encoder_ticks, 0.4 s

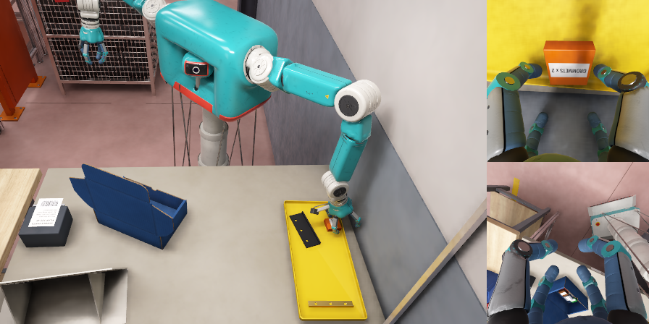R joints 53 103 -39 141 103 -83 -63, 296 -355 328, 13 0 -99, -49 87 -7, 39, tips 0 -26 123, 27 0 123, 0 26 123, -26 0 123. L joints 41 106 -126 107 -120 26 -50, -1 665 36, -30 23 -93, 10 -96 -27, 85, tips 0 49 123, 49 0 123, 0 -49 123, -49 0 123. Torso joints 598. Base. Camera 858 902 1061, -55 -46 -70, -69 72 7
2650,3216,1608,3657,3215,1108,1336,39,0,-26,123,27,0,123,0,26,123,-26,0,123,2513,3258,617,3263,679,2346,1479,85,0,49,123,49,0,123,0,-49,123,-49,0,123,598,0,0,2048

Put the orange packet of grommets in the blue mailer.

2651,3214,1608,3657,3215,1106,1337,39,0,-26,123,26,0,123,0,26,123,-26,0,123,2503,3238,618,3252,657,2343,1513,74,0,41,123,41,0,123,0,-41,123,-41,0,123,598,0,0,2048
